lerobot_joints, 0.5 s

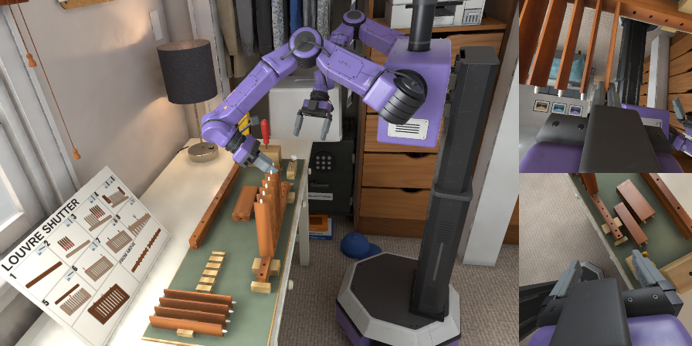R joints 114 28 61 124 -82 -29 20, 371 78 201, 7 64 -77, 99 -12 -1, 94. L joints 121 -7 -36 84 61 -121 16, 389 375 218, -74 -17 -65, 22 -97 0, 7. Torso joints 764. Base. Camera 5 1208 746, 40 -77 -50, -91 -41 -9
{"right_j1.pos": 113.7, "right_j2.pos": 27.8, "right_j3.pos": 61.5, "right_j4.pos": 124.1, "right_j5.pos": -81.7, "right_j6.pos": -29.4, "right_j7.pos": 19.7, "right_grip.pos": 100, "left_j1.pos": 121.2, "left_j2.pos": -7.5, "left_j3.pos": -36.2, "left_j4.pos": 84.1, "left_j5.pos": 61.4, "left_j6.pos": -121.1, "left_j7.pos": 16.0, "left_grip.pos": 8, "t1.pos": 764.2, "forward.pos": 0.0, "left.pos": 0.0, "turn_left.pos": 0.0}

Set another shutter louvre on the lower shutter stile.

{"right_j1.pos": 113.7, "right_j2.pos": 27.8, "right_j3.pos": 61.5, "right_j4.pos": 124.1, "right_j5.pos": -81.8, "right_j6.pos": -29.4, "right_j7.pos": 19.7, "right_grip.pos": 100, "left_j1.pos": 120.8, "left_j2.pos": -7.4, "left_j3.pos": -36.1, "left_j4.pos": 84.2, "left_j5.pos": 61.2, "left_j6.pos": -120.2, "left_j7.pos": 15.5, "left_grip.pos": 24, "t1.pos": 764.2, "forward.pos": 0.0, "left.pos": 0.0, "turn_left.pos": 0.0}
